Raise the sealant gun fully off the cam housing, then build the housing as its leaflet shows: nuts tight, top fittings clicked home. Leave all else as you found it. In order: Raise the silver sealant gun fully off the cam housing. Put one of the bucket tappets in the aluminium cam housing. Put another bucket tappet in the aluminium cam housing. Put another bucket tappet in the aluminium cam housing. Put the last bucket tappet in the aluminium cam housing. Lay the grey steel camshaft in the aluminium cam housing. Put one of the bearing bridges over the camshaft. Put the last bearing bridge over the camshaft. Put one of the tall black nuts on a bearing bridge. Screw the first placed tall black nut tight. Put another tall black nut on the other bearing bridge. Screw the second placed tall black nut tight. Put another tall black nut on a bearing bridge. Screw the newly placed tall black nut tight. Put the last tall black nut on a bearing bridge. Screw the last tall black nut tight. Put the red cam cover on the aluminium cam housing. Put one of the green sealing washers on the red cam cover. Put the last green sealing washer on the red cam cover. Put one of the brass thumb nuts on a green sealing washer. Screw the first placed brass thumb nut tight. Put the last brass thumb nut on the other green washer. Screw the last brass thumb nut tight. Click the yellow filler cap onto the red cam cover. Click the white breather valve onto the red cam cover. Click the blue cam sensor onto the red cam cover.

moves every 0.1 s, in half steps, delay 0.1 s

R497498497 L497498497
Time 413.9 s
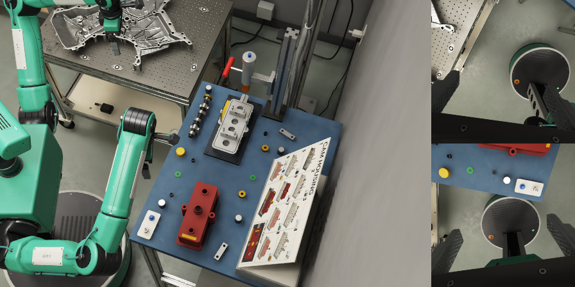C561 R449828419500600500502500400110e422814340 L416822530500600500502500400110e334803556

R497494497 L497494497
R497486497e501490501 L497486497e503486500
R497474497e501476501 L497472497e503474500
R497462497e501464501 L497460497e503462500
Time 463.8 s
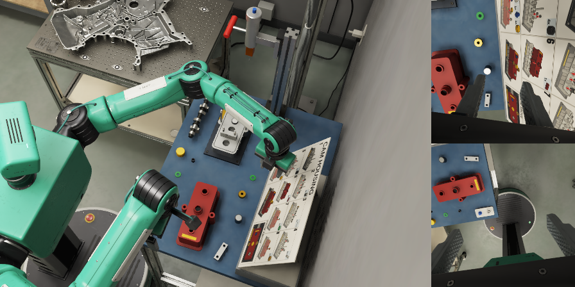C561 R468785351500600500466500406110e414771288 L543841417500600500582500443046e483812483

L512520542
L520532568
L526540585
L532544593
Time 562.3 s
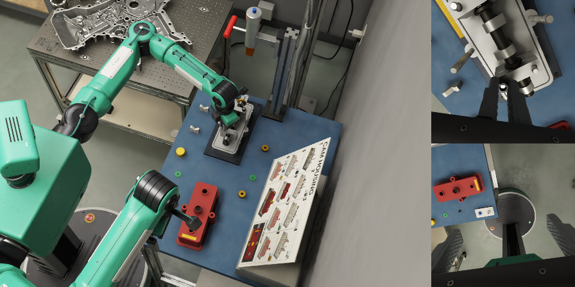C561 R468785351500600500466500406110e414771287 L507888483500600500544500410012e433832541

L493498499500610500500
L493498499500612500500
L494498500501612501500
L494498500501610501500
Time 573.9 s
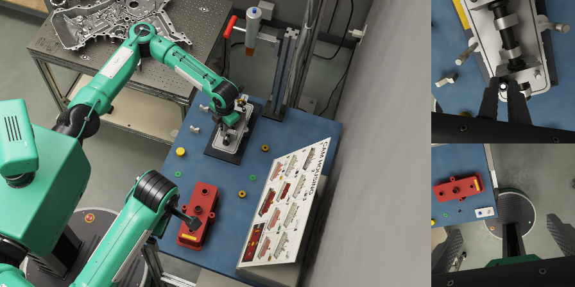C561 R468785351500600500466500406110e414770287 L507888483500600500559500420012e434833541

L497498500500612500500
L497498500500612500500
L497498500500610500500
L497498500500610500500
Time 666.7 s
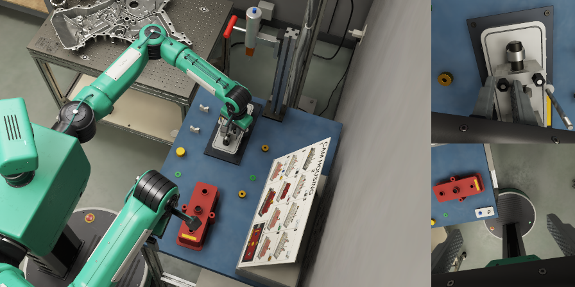C561 R468785351500600500466500406110e414768286 L518889479500600501416499555021e443829535

L496498499500396500500
L497498500500396500500
L497496500500394500500
L499496499500394500500e504496499
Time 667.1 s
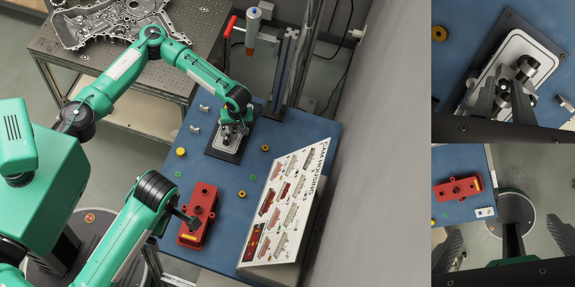C561 R468785351500600500466500406110e414768286 L518889479499600500402499483021e443830535

Re507508504 L499498499500394500500
L499498499500394500500
L497498497500394500500
L497496497500394500500e504496499
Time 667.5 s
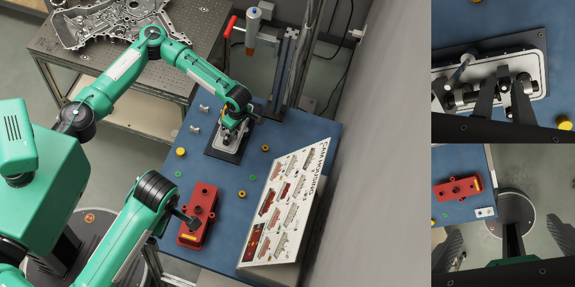C561 R468785351500600500466500406110e414769286 L518889479499600499442499419021e443830535

L496496499500396500500
L499496499500394500500
L499498499500396500500
L497500497500396500500
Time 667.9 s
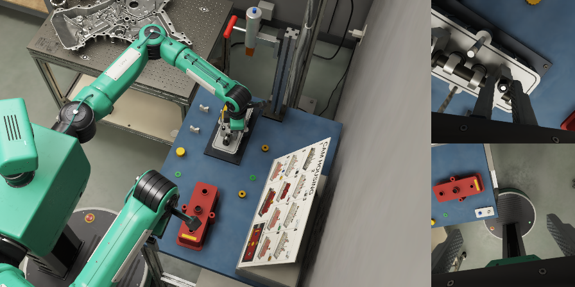C561 R468785351500600500466500406110e414769286 L518889479500600499514499401021e443830535

L496498499500402500500
L497498500500436500500
hold
hold
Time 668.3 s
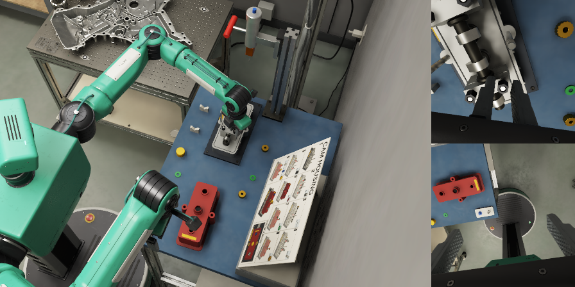C561 R468785351500600500466500406110e414769286 L518889479500600499564499423021e443830536

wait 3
L497498497
hold
hold
L496496499
hold
L497496500500506500479
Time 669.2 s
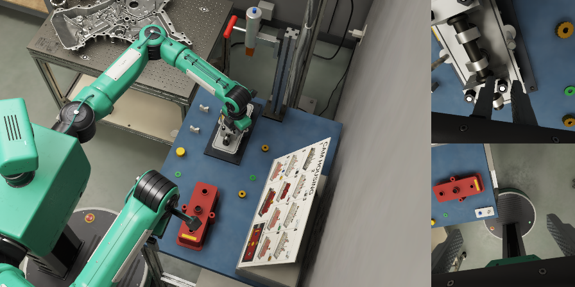C561 R468785351500600500466500406110e414769286 L518890479500600499564499423021e443830535

L497498500500542500500e504494499
L499498499500580500500
L499498499500600500500
L499498499499606499500
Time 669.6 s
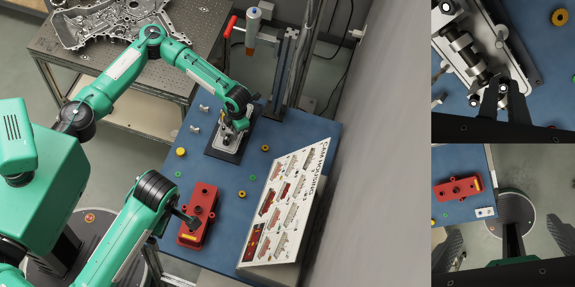C561 R468785351500600500466500406110e414769286 L518889479500600499540499408012e443829535

L499498499499606499500
L499498499500604500500
L497498497500604500500
L497498497500604500500
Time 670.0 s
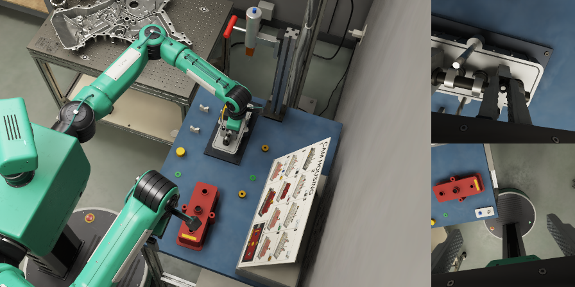C561 R468785351500600500466500406110e414769286 L518889479499600499465499406012e443830535

Re501502504 L497498497499606499500e504494499
L499498499499606499500
L499498499500606500500
L497498500500604500500
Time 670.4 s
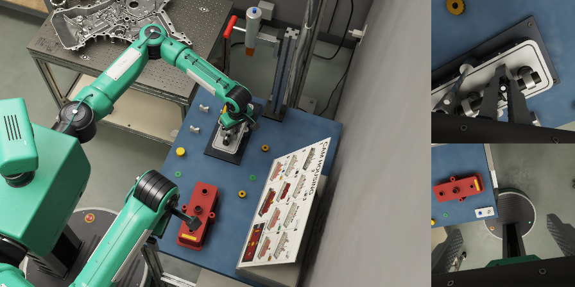C561 R468785351500600500466500406110e414769286 L518889479499600500410499456012e443829535

L496498499500604500500
L496498499500604500500
L496498499500606500500
L497498500500606500500
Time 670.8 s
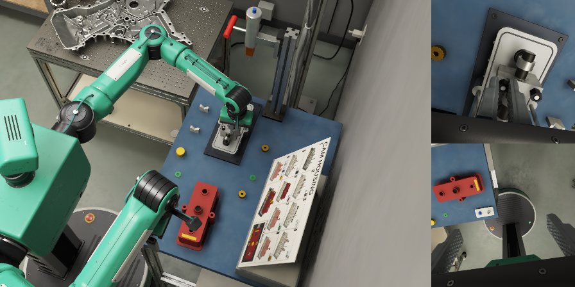C561 R468785351500600500466500406110e414769286 L518890479499600500405499530012e443830535

L497498500500604500500
L496498501500604500500e503496500
L497498500500606500500
L497498500500606500500
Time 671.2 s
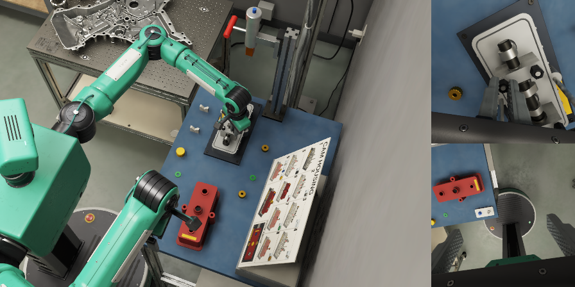C561 R468785351500600500466500406110e414769286 L517890479500600501452499588012e443830535

L497500500500606500500
L497500500500596500500
L497500500500562500500
L496500501500518500514
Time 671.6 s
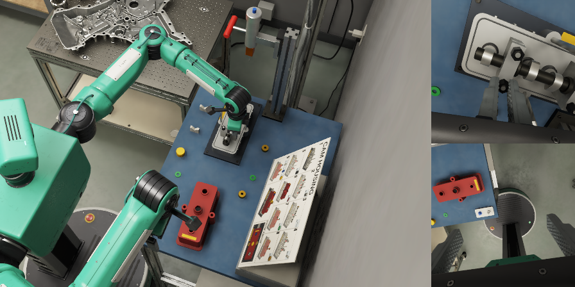C561 R468785351500600500466500406110e414769286 L517890479500600501524499597012e443830535

L496500501500466500509
L497498500500426500500
L499496499500406500500e506496497
L497496497501404499500
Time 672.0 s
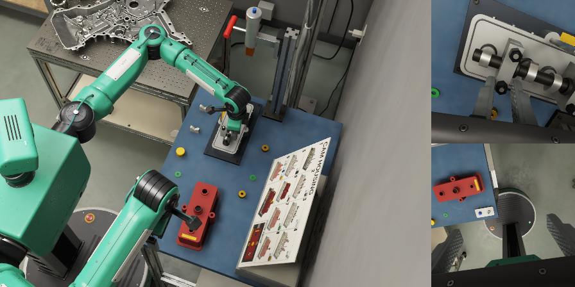C561 R468785351500600500466500406110e414769286 L517890480500600501508499600021e443830536

L497496497501404499500
L496498499500404500500
L500496500500404500500
L497496500500402500500
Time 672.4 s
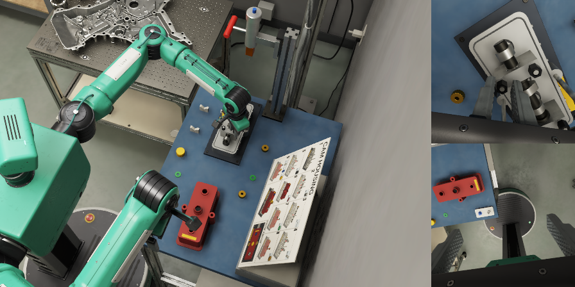C561 R468785351500600500466500406110e414769286 L517890479500600501443499582021e443830535

L496498499500404500500
L496498499500404500500e504496499
L499496499500404500500
L499496499500410500500
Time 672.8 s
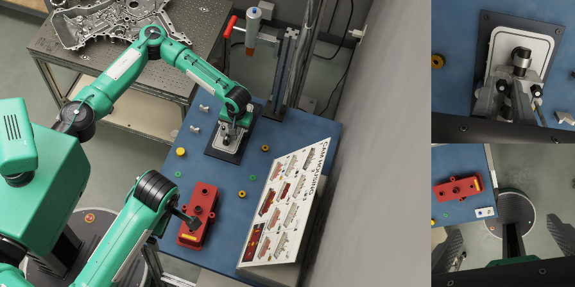C561 R468785351500600500466500406110e414769286 L517890479499600500403499525021e443830535

L499498499500442500500
L499498499500482500479
L496498499500530500500
L496498499500564500500
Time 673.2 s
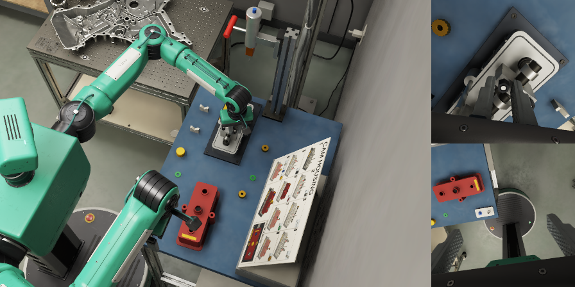C561 R468785351500600500466500406110e414769286 L518890479499600500401499483017e443830535

L496498499500580500500
L496498499500582500500
L494498500500574500500
L494496500500564500500
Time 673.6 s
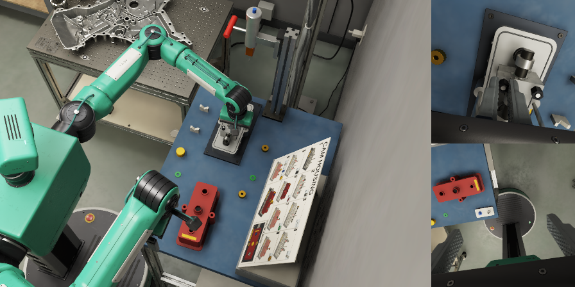C561 R468785351500600500466500406110e414769286 L518890479499600500406499534012e443830535

L494496500500560500500
Re501502504 L494496500500558500500e504494499
L494496500500560500500
L494496500501556501500
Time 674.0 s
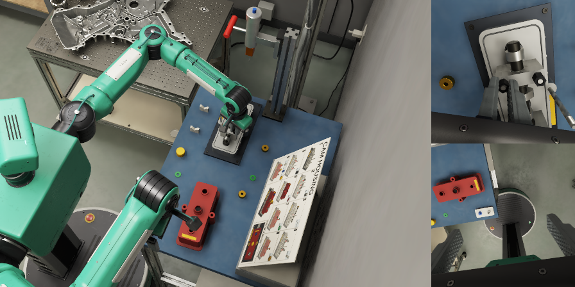C561 R468785351500600500466500406110e414769286 L518890479500600500429500571012e443830535

L494496500501538501500
hold
hold
hold
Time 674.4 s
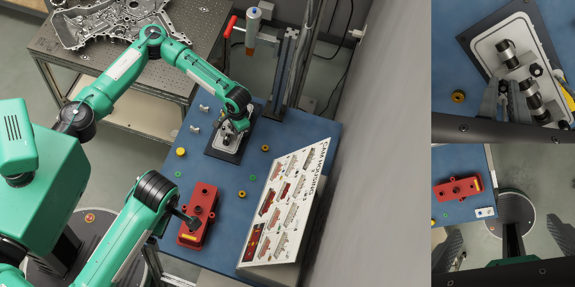C561 R468785351500600500466500406110e414769286 L518890479500600500450500586013e443829535

L497498500500500500500
hold
hold
hold
L499498499
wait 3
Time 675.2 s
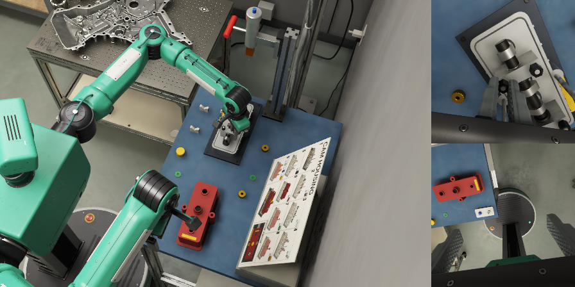C561 R468785351500600500466500406110e414769286 L518890479500600500449500586013e443829535

L497498500500500500515
L497498500500500500509
hold
hold
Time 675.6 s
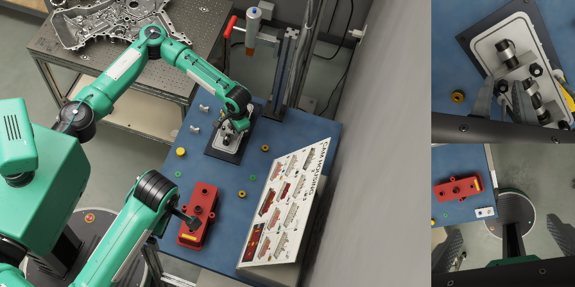C561 R468785351500600500466500406110e414769286 L518890479499600500449500586022e443829535

L497490497
L496464493501502499500
L490442482501498499500
L476436453500488500500
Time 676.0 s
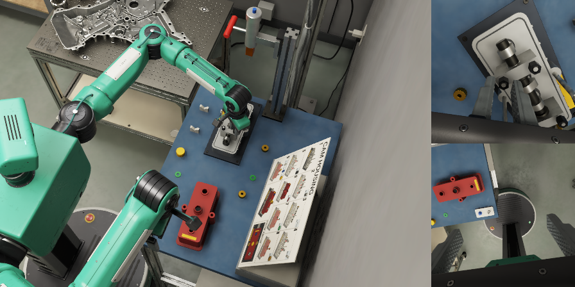C561 R468785351500600500466500406110e414769286 L517885479500600500450500586022e443829535

L461448425500476500540
L451468404500470500540
L450490397500468500540
L451502393500468500540e549498464
